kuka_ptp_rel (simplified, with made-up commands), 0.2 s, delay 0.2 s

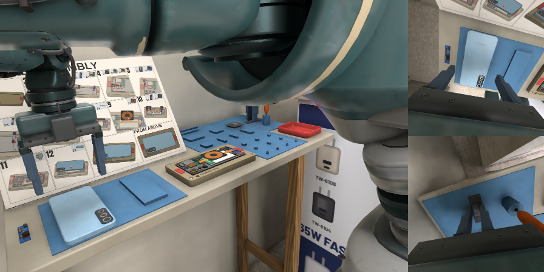R joints 75 44 -82 70 -99 85 -62, 557 -319 13, -1 0 -100, -100 5 1, 18. L joints 86 79 -92 122 -94 86 43, 362 341 74, 0 0 -100, 1 -100 0, 92. Torso joints 379. Base. Camera -116 395 271, 77 -56 -31, -60 -80 -6

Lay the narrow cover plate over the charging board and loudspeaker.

R: PTP_REL {A1 0.00, A2 -0.03, A3 -0.01, A4 0.05, A5 -0.02, A6 0.01, A7 0.09}
R: GRIP(11.1)
